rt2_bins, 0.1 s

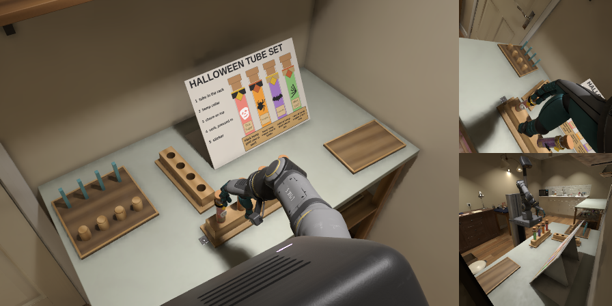R 341 -100 199, 0 0 -100, 97 26 0, 49, tips 12 8 105, 20 70 106, 5 70 106. Base. Camera -71 211 960, 55 -39 -74, -57 -82 0

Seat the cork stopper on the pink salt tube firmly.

0 124 132 135 128 128 128 100 128 128 128 128 128 128 128 128 128 128 128 128
